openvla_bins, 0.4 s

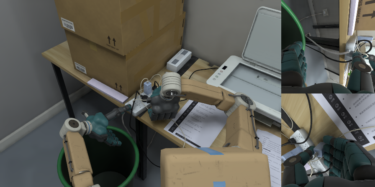R 88 82 1132, -10 43 89, 15 90 -42, 24, tips 0 -55 181, 43 -5 174, 14 -5 174, -14 -5 174, -43 -5 174. L -104 149 1174, 69 0 72, 40 -83 -39, 156, tips 0 97 180, 43 -93 183, 14 -93 183, -14 -93 183, -43 -93 183. Camera 1632, -1 -72 -69

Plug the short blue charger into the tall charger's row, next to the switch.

119 102 96 122 106 119 15 128 128 128 128 128 128 128 128 128 128 128 128 128 128 128 127 131 129 128 128 128 246 128 127 129 128 128 128 128 128 128 128 128 128 128 128 128
